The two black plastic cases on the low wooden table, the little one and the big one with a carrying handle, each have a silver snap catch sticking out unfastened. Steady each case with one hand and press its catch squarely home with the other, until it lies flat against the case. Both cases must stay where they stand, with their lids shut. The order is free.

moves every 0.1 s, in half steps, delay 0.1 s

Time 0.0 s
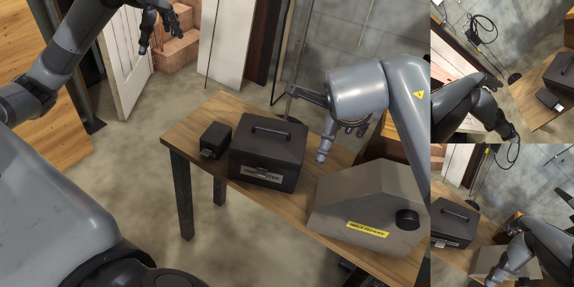C545 R561612363499600500561500579096t517487622i529606624m506607625r482607621e561582258 L466593432499600501439500421096t517513622i529394623m506393625r482393621e392612398

hold
Lt507496501i500497499m500499500
Lt537474501i501488494m500491498r500496499
Lt558444488i503473483m500475493r499487495
Lt550419467i504469477m500467487r497473485
Lt511413454i503477481m500471484r497470480
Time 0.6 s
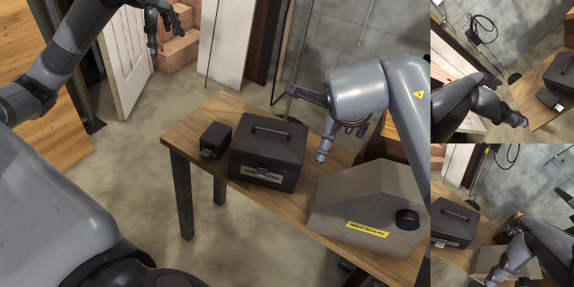C545 R561612363499600500561500579096t517487622i529606624m506607625r482607621e561582258 L466593432499600501439500421084t567476618i531377615m506375621r481384618e392612398

Lt482436463m500479484
Li501494494r499491491
Li501494493m500494494r500496495
Lt494497499
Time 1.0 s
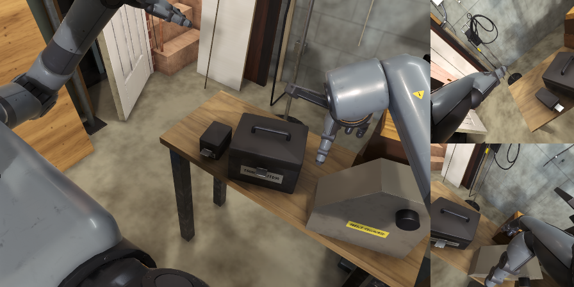C545 R561612363499600500561500579096t517487622i529606624m506607625r482607621e561582258 L466593432499600501439500421028t562399575i533361602m506348603r478358599e392612398

Rt507504501i500503499m500501500
Rt537526501i501512494m500509498r500504499
Rt558556488i503527483m500525493r499513495
Rt550581467i504531476m500533487r497527485
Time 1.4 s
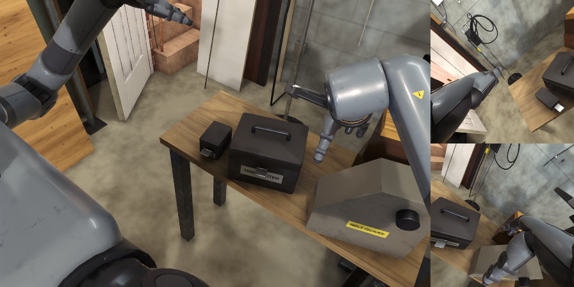C545 R561612363499600500561500579095t541501624i530612621m506613624r482609620e561582258 L466593432499600501439500421027t558397574i533360600m506347601r478356597e392612398

Rt511587454i503523481m500529484r497530480
Rt482564463m500521484
Ri501506494r499510491
Ri501506493m500506494r500504495
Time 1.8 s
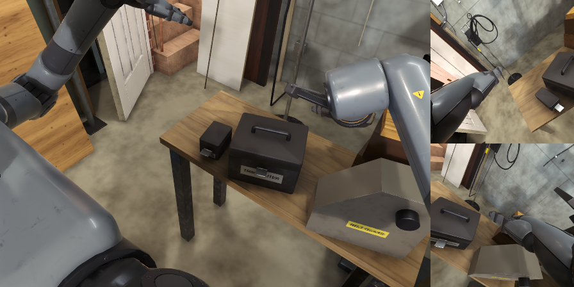C545 R561612363499600500561500579030t568597577i533637603m506650605r479641601e561582258 L466593432499600501439500421027t558397574i533360600m506347601r478356597e392612398

Rt494503499
R493508496500498500500 L505510494501504498500e488502496
R482524491500496500500r500501499 L513526484502508496500e471504492
R467542486500492500500 L522546471503514495500e448504487
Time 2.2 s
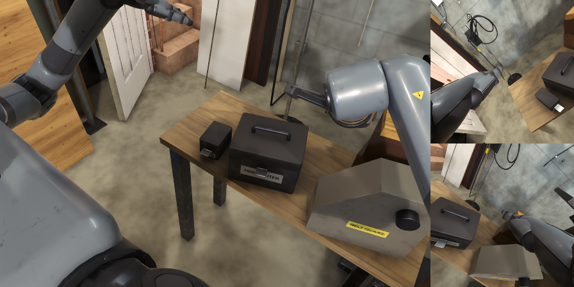C545 R560613363499600500560500580027t558603574i533640600m506653601r478644597e561583257 L467594431500600501438501422027t558397574i533360600m506347601r478356597e389612398

R453558483500490500500 L531562460506522492500e446514479
R447566480500488500500 L537574454507526490500
R446568479500488500500 L541580454505526489500
R446570477500486500500 L543580455505526489500e489560454
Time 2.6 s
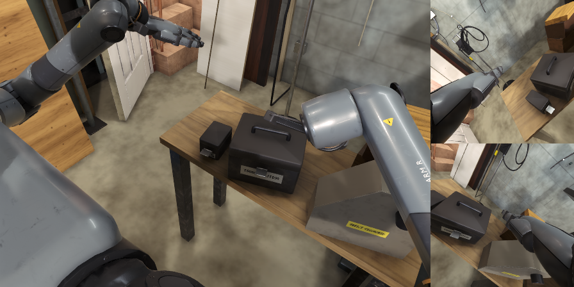C545 R550626359499600500554500584027t558603574i533640600m506653601r478644597e560586252 L474608423506600505426508433027t558397574i533360600m506347601r478356597e381618392

R446572477500486500500 L542576456505526489500
R446572479500488500500 L541576458506526488500
R443572480499488502500 L541578458506524488500
R443572480499488502500 L541580458505524489500
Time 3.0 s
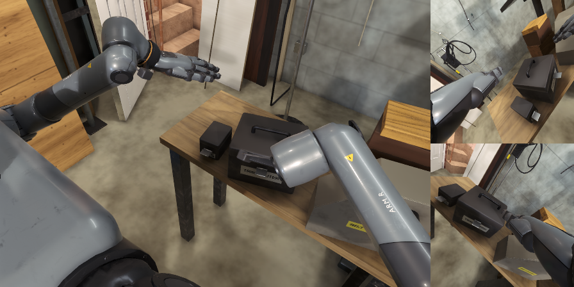C545 R538642354500600500545500589027t558603574i533640600m506653601r478644597e559591249 L484625413515599508415517449027t558397574i533360600m506347601r478356597e378628382

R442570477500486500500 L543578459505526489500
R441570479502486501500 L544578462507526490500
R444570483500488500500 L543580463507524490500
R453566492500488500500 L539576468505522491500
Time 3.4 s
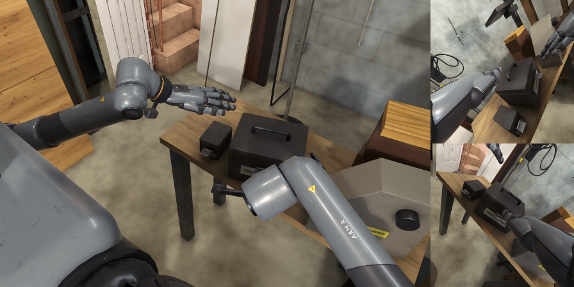C545 R525657350499600500536500593027t558603574i533640600m506653601r478644597e557598248 L494642404524597509409525467027t558397574i533360600m506347601r478356597e377634375

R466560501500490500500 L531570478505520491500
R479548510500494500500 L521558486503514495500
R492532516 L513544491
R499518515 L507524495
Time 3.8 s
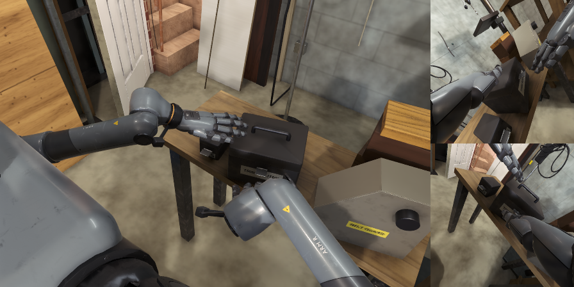C545 R519669351499600500530500595027t558603574i533640600m506653601r478644597e555606251 L500656400529595508407530480027t558397574i533360600m506347601r478356597e378637372

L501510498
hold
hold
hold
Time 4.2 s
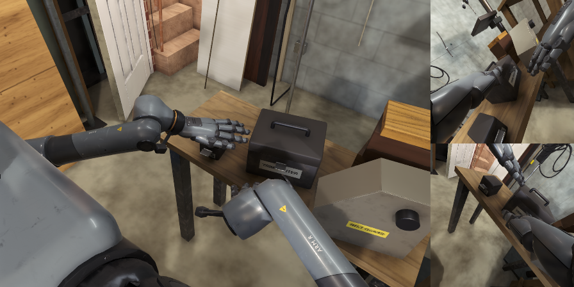C545 R519671352499600500530500595027t558603574i533640600m506653601r478644597e555606252 L501658399530595508407531479027t558397574i533360600m506347601r478356597e378637372

hold
R503500499 L504498500
R517496502 L517496506
R533492505 L534492513501502498500
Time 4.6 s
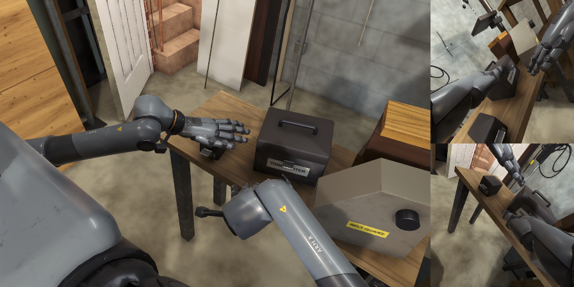C545 R519671352499600500530500595027t558603574i533640600m506653601r478644597e555606252 L501658399529595508407531479027t558397574i533360600m506347601r478356597e379637372

R552490513500502500500e505486491 L554488521
R563492516500504500500 L567486527500502500500
R562496520 L566492524
R550502525500502500500 L556502522500502500500
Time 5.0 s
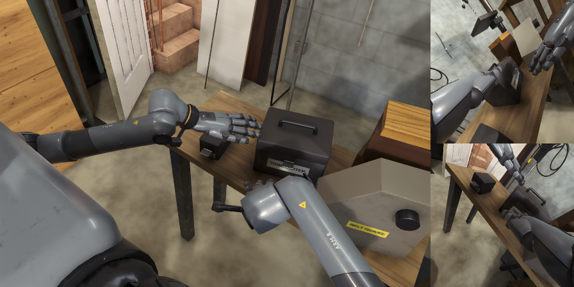C545 R531669355499600500532500595027t558603574i533640600m506653601r478644597e556602251 L513656404530595508407531481027t558397574i533360600m506347601r478356597e392636378

R530508524 L538514514
R516512522 L520520505
L506514501501500498500
R501502503 L502504501
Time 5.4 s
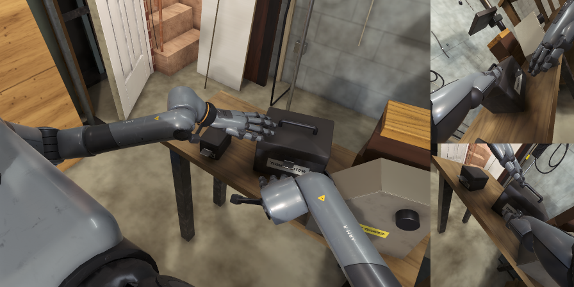C545 R537671360499600500532501595027t558603574i533640600m506653601r478644597e556604254 L521659407530595507407530481027t558397574i533360600m506347601r478356597e397636379

hold
R500500500
R501500503 L500502500
R505502512 L500508500
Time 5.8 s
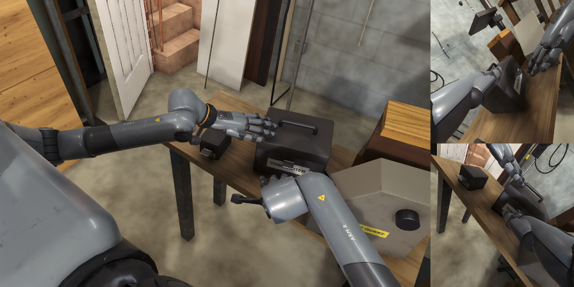C545 R537671360499600500532500595027t558603574i533640600m506653601r478644597e556604254 L521659407530595508407531482027t558397574i533360600m506347601r478356597e397636379

R510506521 L502518501
R512506526 L502524501
R511500528 L500526500
R508486520 L498524499i500498497
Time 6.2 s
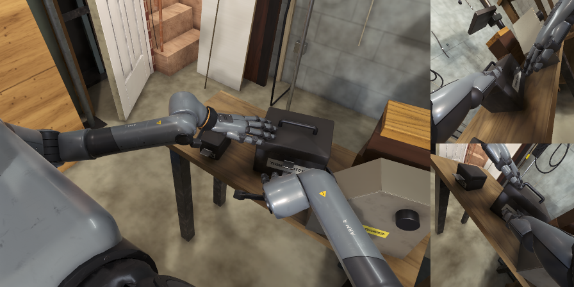C545 R539672364499600500532500595027t558603574i533640600m506653601r478644597e556606259 L521662407531595508407532482028t558397574i533359599m506347601r478356597e397637378

R504476511 L498522499i500499498r500500501
R504472511 Li500503503m500502502
R503476513 Li500500499m500503503
R504480513 Li500503503m500503504r500501500
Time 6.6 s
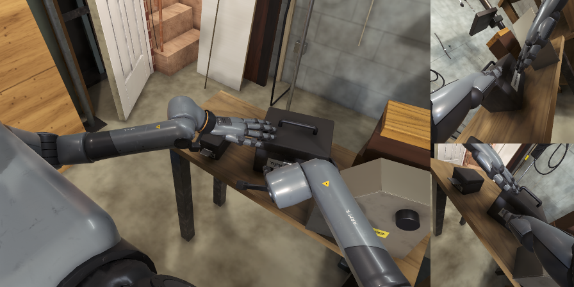C545 R540667367499600500532500595027t558603574i533640600m506653602r478644597e557604260 L521664407533594508408534482030t558397574i533357596m506345599r478354596e397638377

R505484512 Li500501499
R505490512 Li500504502m500503504r500501501
R504498509 Li500501499m500504504r500502502
R504502504 Li500502500
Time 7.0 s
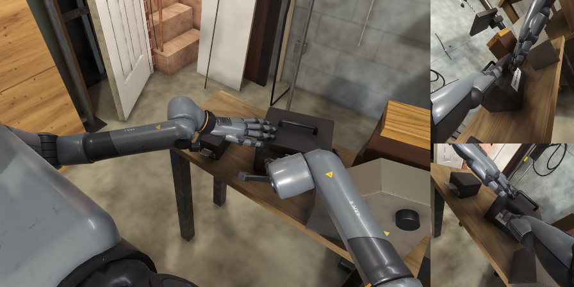C545 R541664370499600500532500595027t558603574i533640600m506653602r478644597e558603262 L521664407533594508408534482030t558397574i533356595m506345599r478354595e397638377

R504500504 Li500500498m500505506r500503503
Li500498497m500505506
Rm500502498 Li500502502
L500512500i500500501m500507508r500503504
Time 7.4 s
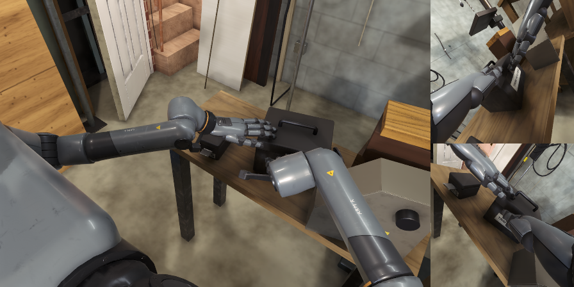C545 R541664370499600500532500595026t558603574i533640600m506651603r478644597e558603262 L521664407533594509408534482030t558397574i534356593m506345598r478355595e397638377

Rm500503497
R500502500m500503496 L500510500i500501503m500507509
R493502483 L502494501i500503504m500508509r500504505
R478504469m500503496 L503476504i500501502m500507508
R447506471496500503500m500500499 L492462516497508505500i500501501
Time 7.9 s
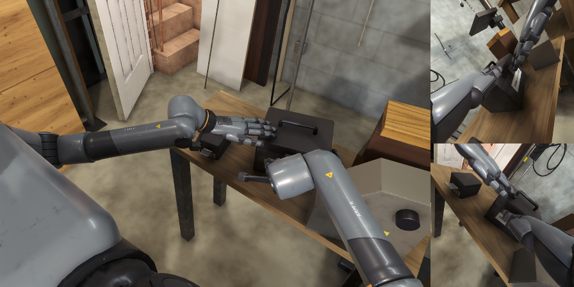C545 R539664367499600500532500595028t558603574i533640600m506654600r478644597e558603259 L521661407532594508407533482027t558397574i533358596m506349604r478358599e397637378

R418508485494498504500m500499501 L473460531498516504500m500505505r500499499
R402512504492498503500m500499502 L449484544499522502500i500500501m500498497r500498497
R401516519493500501500e482548558 L432512551499524502500m500495495r500498497
R402516522492500503500e476550566 L426524552499524502500m500495494
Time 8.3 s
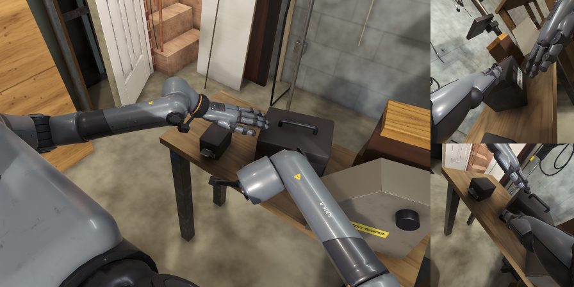C545 R520667366497600496532505595027t558603574i533640600m506654601r478644597e555609267 L512658415531595503405531495028t558397574i533357596m506350604r478357598e389628387

R402516520492498503500e472544569 L426524552500524500500
R404516521492498503500 L426524552500524500500e465472511
R402516520492498503500 L425524552499524502500m500501500
R402516520492498503500 L427528551497524501500m500501500
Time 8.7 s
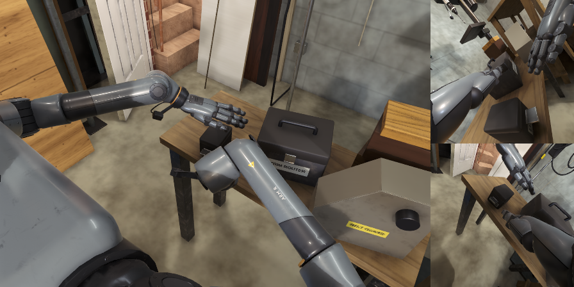C545 R498670371495599489531512594027t558603574i533640600m506653602r478644597e548618282 L496664426531595498406531513027t558397574i533357597m506351606r478356597e381621390

R406516522493498501500 L432532551498524499500m500496495
R420520529495500502500e451526562 L444534544500522500500
R438522534495500502500e452524550 L459534533500518500500
R464522531 L476532521499510502500
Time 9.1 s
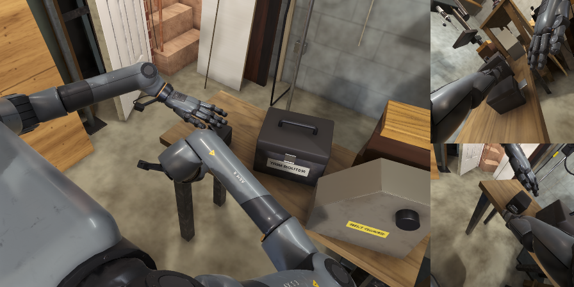C545 R481675377494598484530517594027t558603574i533640600m506653602r478644597e538624296 L483671435531595493409532528027t558397574i533357597m506350606r478356597e383620391

R486518527 L487528512
R498510517 L494518504m500501500
hold
Lm500496495
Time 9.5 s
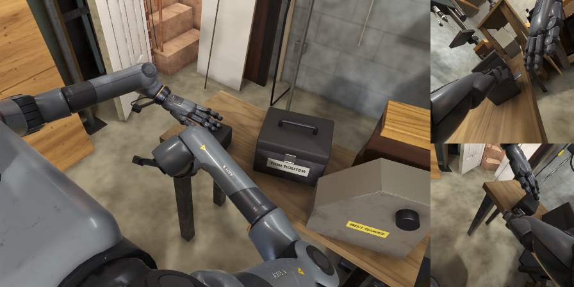C545 R479677381494598483530518594027t558603574i533640600m506653602r478644597e535624300 L482675437530595492409531529026t558397574i533357597m506353608r478356597e384621391

hold
R502502501 L500502500
R505510512 L497510501
R509516522 L497518501m500501500
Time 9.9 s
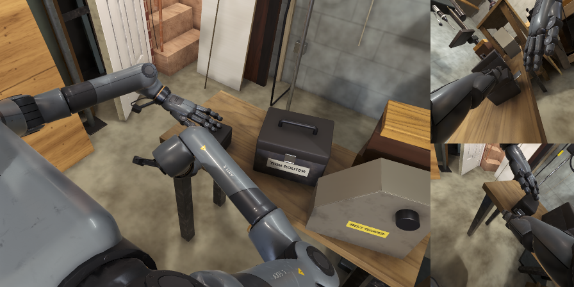C545 R480678382494598484530517594027t558603574i533640600m506653602r478644597e535624300 L482676437530595492409531529027t558397574i533357597m506350605r478356597e384621391

R511512528 L498524499
R508504529 L500526500m500496495
R507488521 L498528499
R506474514 L499524497m500502502
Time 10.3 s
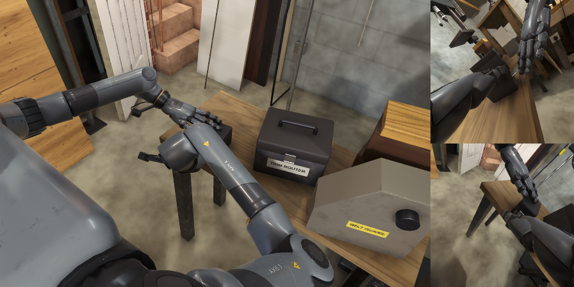C545 R481679387494598483530517594027t558603574i533640600m506652602r478644597e534623303 L481679437532594492410533529030t558397574i533356596m506346600r478356596e386623390

R505472512m500501498 Lm500500499
R507474513m500501498 Lm500503503r500501502
R507480513m500501498e500496504 Lm500501500
R508486511m500501499 Lm500504503
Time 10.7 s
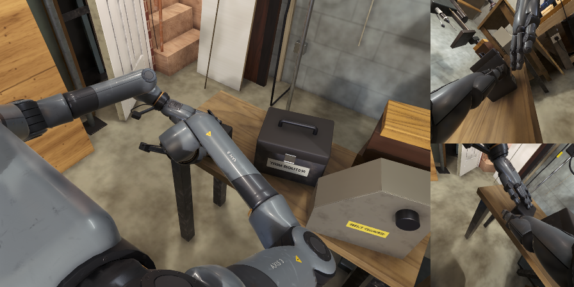C545 R482673389494599484530517594027t558603574i533640600m506652602r478644597e535621305 L481680437533594492410534528030t558397574i534356595m506345600r478355596e386624389

R506492510 Li500502502m500504503
R504494509 Lm500504503
R504498506 Lm500502499
R504500506 Li500502502m500503501r500502502
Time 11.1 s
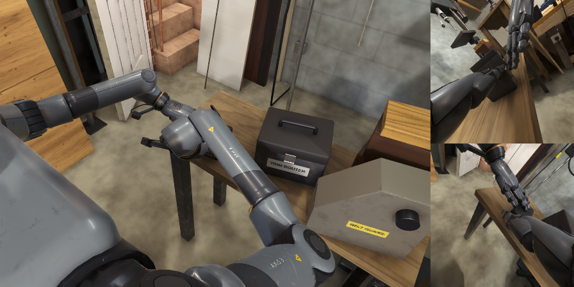C545 R483671391494598484530517594026t558603574i533640600m506651603r478644597e534621305 L481680437533594492410534528031t558397574i533356595m506345599r478355596e386624389

Li500503502m500501498
Rm500503496 L500512500i500503503m500504502r500503503
Lm500501501r500504504
Rm500504495 Lm500502502
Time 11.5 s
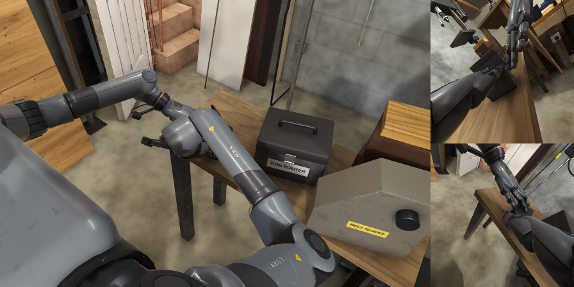C545 R483671391494599484530517594026t558603574i533640600m506651603r478644597e534621306 L482680437533594492410534528031t558397574i534355594m506345596r478354595e386624389

R502502501m500504496 L499508497m500502503
R497500487 L502492496m500502504
R490498470m500504495 L504472497i499504504m500502504r500504505
R480488452m500502498 L499444497i499504505m500500502
R475478438m500499501e513508475 L488420501i500500501m500500502r500500501
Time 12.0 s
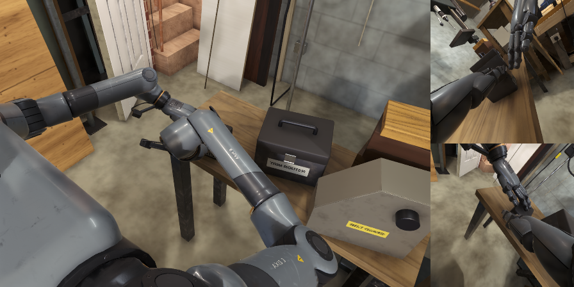C545 R482671387494599484530517594028t558603574i533640600m506655599r478644597e536621303 L482676436531595492410532528028t558397574i533359597m506347600r478358599e384622390

R473464437e512506477 L469420509i500499499r500498498
R477458444m500498502 L453432514i500498498
R481460453 L452444516
R484466461 L460454513
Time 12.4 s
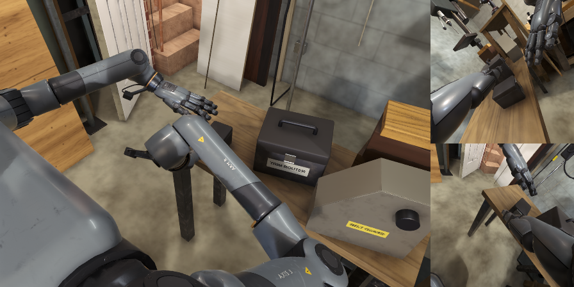C545 R477663374494599484530517594027t558603574i533640600m506653601r478644597e539621299 L474660438530595492409531529029t558397574i533358597m506347602r478356598e375616391

R488472470 L470464510
R493480479e510488503 L476476508m500500499
R496490489e507488504 L487488504e490488502
hold
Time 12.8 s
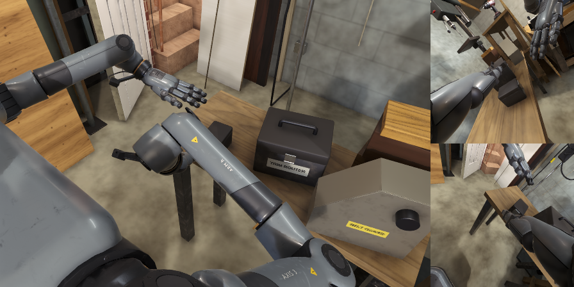C545 R474658368494599484530517594027t558603574i533640600m506653601r478644597e541619299 L468653440530595492409531529029t558397574i533357597m506347602r478356597e372612391

hold
hold
Lm500500501
hold
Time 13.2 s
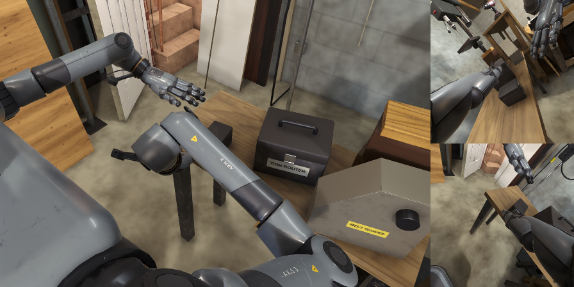C545 R474658368494599484530517594027t558603574i533640600m506653601r478644597e541619299 L468653440530595492409531529029t558397574i533357597m506347601r478356597e372612392

hold
hold
Lm500500499
Lm500500499
hold
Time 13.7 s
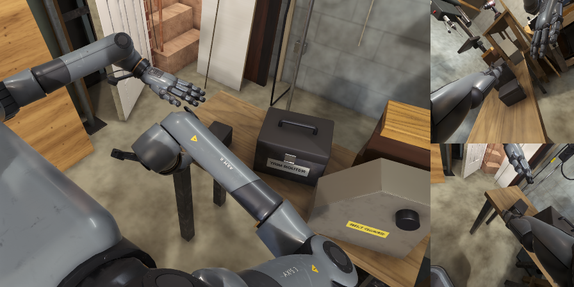C545 R474658368494599484530517594027t558603574i533640600m506653601r478644597e541619299 L468653440530595492409531529029t558397574i533357597m506347602r478356597e372612392

hold
hold
Lm500500501
hold
hold
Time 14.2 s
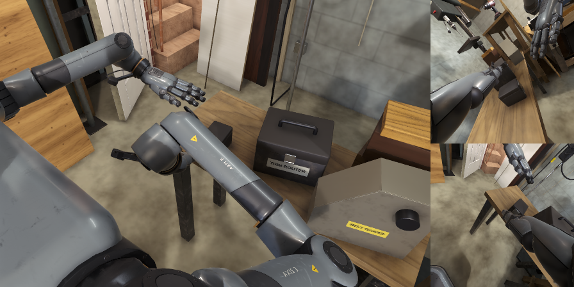C545 R474658368494599484530517594027t558603574i533640600m506653601r478644597e541619299 L468653440530595492409531529029t558397574i533357597m506346601r478356597e372612392

hold
Lm500500499
hold
Lm500500499
done
